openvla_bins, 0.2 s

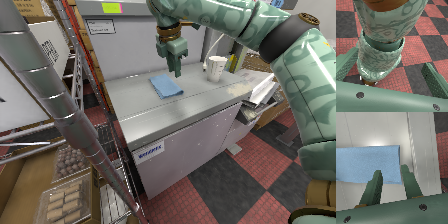R 26 -154 441, 16 56 81, 52 65 -55, 33. L -284 385 -77, 84 38 38, 12 55 -82, 110. Camera 1124, 0 -78 -63

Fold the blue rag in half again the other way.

136 135 115 122 140 151 83 128 128 128 128 128 128 255
